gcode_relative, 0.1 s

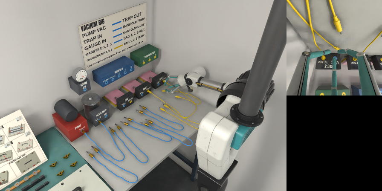R 638 -561 38, 71 3 -70, 31 88 35, 28, tips 0 -20 200, 17 10 200, -17 10 199. Base. Camera -149 555 1101, 51 -57 -64, -74 -67 0

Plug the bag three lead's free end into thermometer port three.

G91 G1 X0.1 Y-0.3 Z-4.0 A0.0 B0.4 C0.0 S27.8
